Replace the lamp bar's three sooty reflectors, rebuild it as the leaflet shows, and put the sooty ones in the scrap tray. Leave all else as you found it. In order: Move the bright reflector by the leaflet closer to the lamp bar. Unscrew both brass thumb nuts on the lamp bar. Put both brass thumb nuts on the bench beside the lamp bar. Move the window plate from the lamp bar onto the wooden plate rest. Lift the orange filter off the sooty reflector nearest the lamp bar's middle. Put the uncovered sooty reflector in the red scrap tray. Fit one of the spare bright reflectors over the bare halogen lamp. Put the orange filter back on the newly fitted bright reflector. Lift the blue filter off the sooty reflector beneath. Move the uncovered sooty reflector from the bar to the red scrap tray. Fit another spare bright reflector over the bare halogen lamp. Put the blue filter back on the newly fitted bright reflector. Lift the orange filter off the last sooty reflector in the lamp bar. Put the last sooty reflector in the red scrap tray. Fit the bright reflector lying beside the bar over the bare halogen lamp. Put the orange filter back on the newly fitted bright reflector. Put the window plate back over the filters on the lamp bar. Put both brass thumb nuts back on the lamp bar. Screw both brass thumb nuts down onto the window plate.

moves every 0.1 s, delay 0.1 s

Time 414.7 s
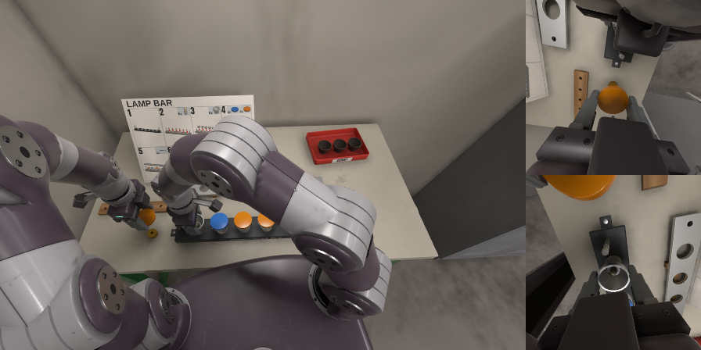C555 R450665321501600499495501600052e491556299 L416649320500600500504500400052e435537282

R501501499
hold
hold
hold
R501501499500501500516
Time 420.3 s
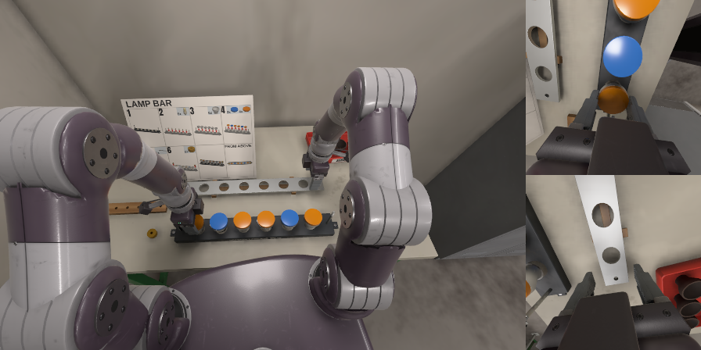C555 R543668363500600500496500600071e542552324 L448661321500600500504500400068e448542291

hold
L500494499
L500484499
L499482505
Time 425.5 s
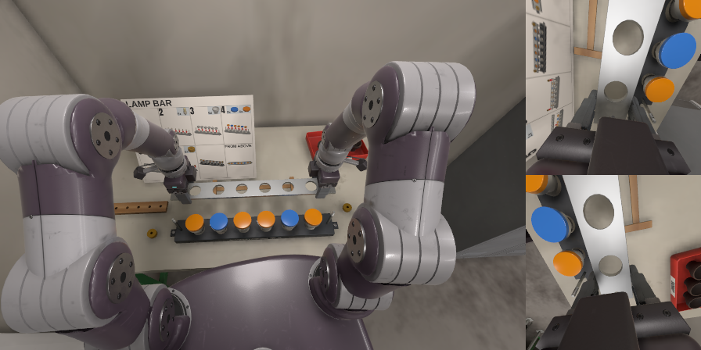C555 R544653341500600501496499600056e542538302 L441652338500600501504501400056e445542294

R501493457 L502492457
R501495462 L501494462
R501500471 L501499471
R501502482 L501502482
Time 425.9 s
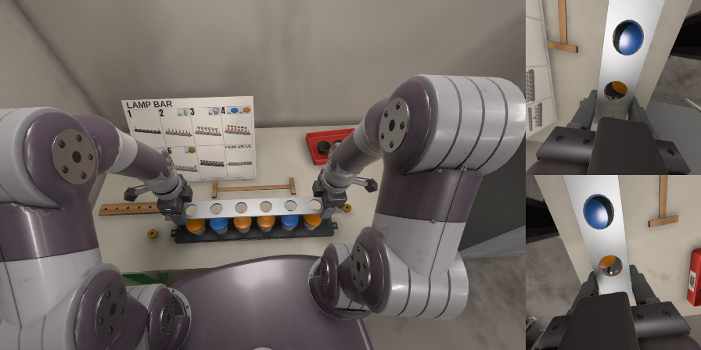C555 R544653326500600501496499600056e542535291 L442652323499600501504501400056e445537284

R500502492 L501502492
L500500498
hold
hold
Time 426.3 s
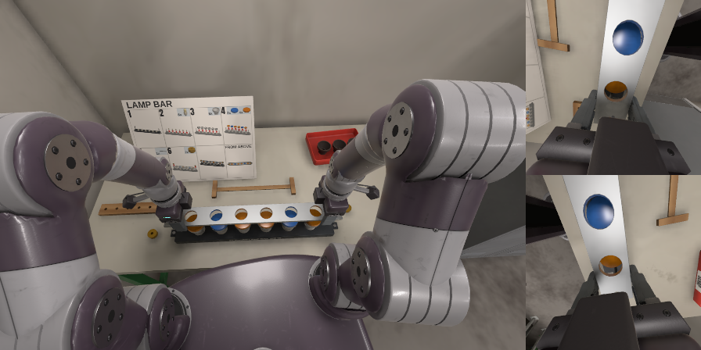C555 R544653324500600500496500600056e542535290 L442653321500600500504500400056e445537283

R500499499
hold
hold
R500503500 L500503499
R500507500 L500507499
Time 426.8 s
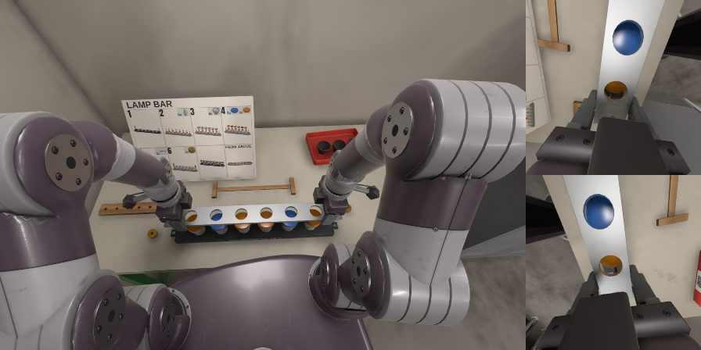C555 R544654324500600500496500600056e542535292 L442653321500600500504500400056e445538284

R500508500e501503513 L500508499
R500507499e501502513 L500506499
R500504499e500500509 L500503499e500500503
Le500504498
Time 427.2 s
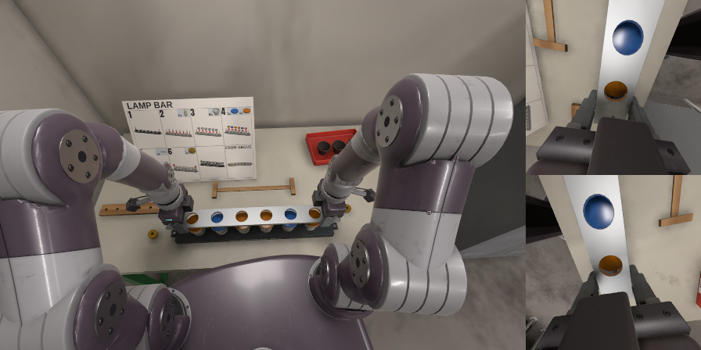C555 R544658324499600500496500600056e542537296 L442657321500600500504500400056e445540287

hold
hold
hold
hold
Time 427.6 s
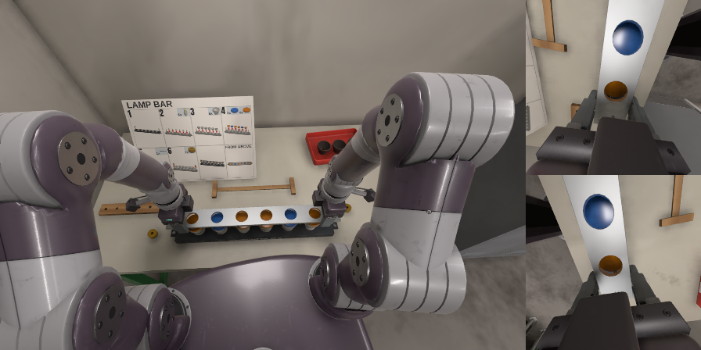C555 R544657324500600500496500600056e542537296 L442656321500600500504500400056e445539286

R500504500 L500504499
R500508499 L500509499
R500508499 L500508499
R500505499 L500505499
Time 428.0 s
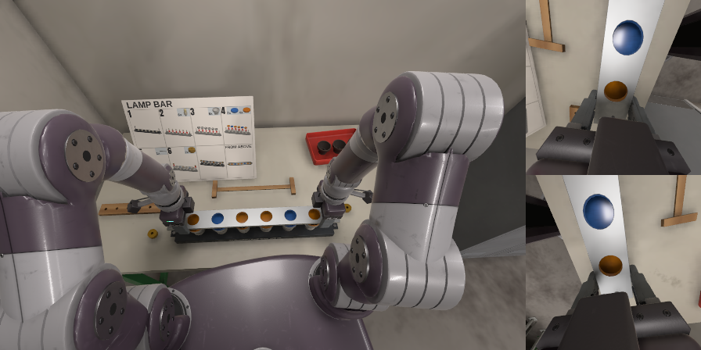C555 R544660324500600500496500600056e542538299 L442659321500600500504500400056e445541288

R500503499 L500503499
R500503499 L500503499
R500503499 L500503499
R500503499 L500503499
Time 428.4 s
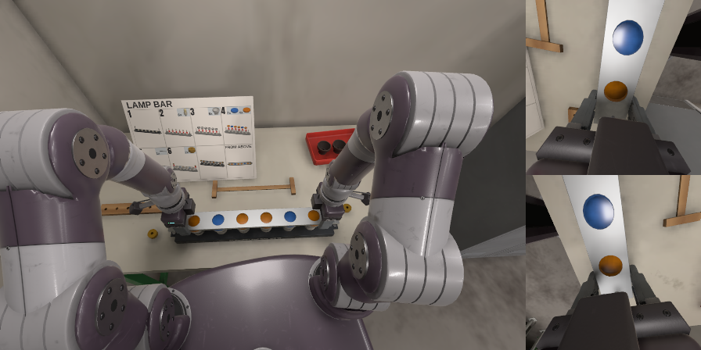C555 R544662324500600500496500600056e543539301 L442661321500600500504500400056e445542290

hold
L499500499
hold
hold
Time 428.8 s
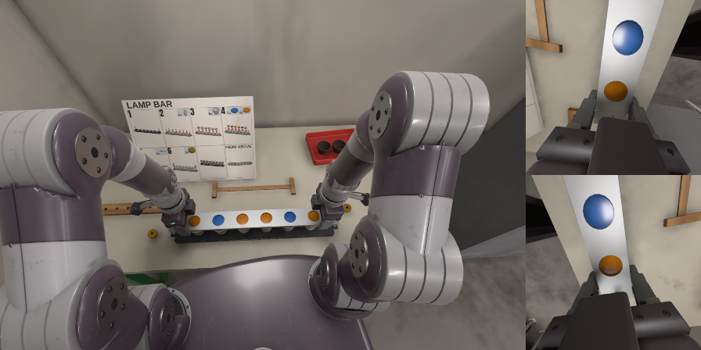C555 R544663324500600500496500600056e543540301 L442662321500600500504500400056e445542290

R500501499500500500516 L499501499500500500516
hold
hold
hold
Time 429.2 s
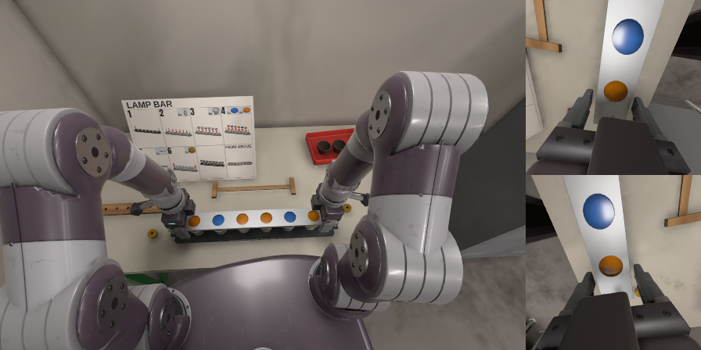C555 R545663324500600500496500600072e543540301 L442662321500600500504500400072e445543291

R500492499 L501493499
R500481499 L501482499
R503476501500499500500 L497477499500497500500
R509480504500498500497 L491482499500492500497
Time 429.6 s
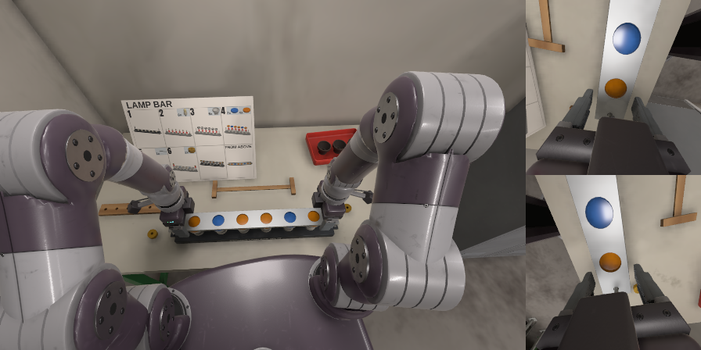C555 R545657325500600500495500600072e542536295 L442656321500600500506500400072e445539286

R519487511500496499500 L480491498500484500500
R532492518500495499495 L467499498499474500495
R541497523500493499488 L457504498499466500488
R545503525500492499500 L452508497499462501500
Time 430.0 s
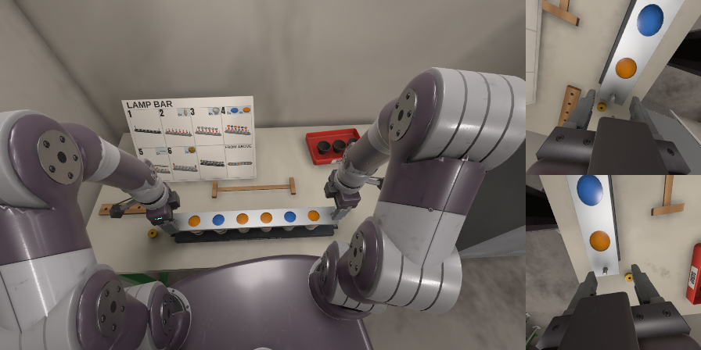C555 R557653332499600500488500599057e547536297 L429655320501600500539500408057e439539285

R542514523500492499494 L453515496500460501494
R534527518500493499500 L458524496500460501500
R523536512500493499495 L467530497499463502495
R513539507500493498500 L480532498499469502500
